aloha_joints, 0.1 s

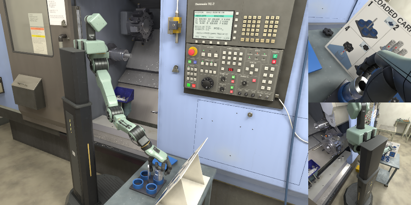R joints 103 42 57 27 -74 -50, 24 -718 870, -1 0 -100, 58 -82 0, 67, tips 20 13 148, 31 99 150, 8 98 150, -13 49 77. Torso joints 644. Base. Camera -758 -1524 1688, 63 70 -34, 74 -67 2
[1.793, 0.736, 0.993, 0.479, -1.295, -0.871, 0.58, 0.020, 0.013, 0.148, 0.031, 0.099, 0.150, 0.008, 0.098, 0.150, -0.013, 0.049, 0.077, 0.644, 0.000, 0.000, 0.000]

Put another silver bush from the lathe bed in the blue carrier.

[1.793, 0.737, 0.991, 0.479, -1.294, -0.871, 0.58, 0.019, 0.013, 0.148, 0.031, 0.099, 0.149, 0.008, 0.098, 0.150, -0.013, 0.049, 0.079, 0.644, 0.000, 0.000, 0.000]
